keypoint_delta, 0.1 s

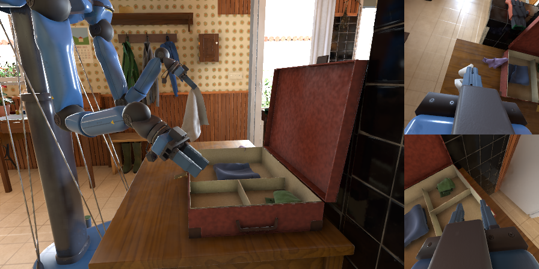R -13 223 542, 76 57 -31, -38 0 -93, 40. L -43 41 1206, 70 71 8, 12 0 -99, 2. Base. Camera 388, -1 24 97, 100 2 0

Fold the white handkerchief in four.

R500500500 L491499483499499500501499491 B500500500
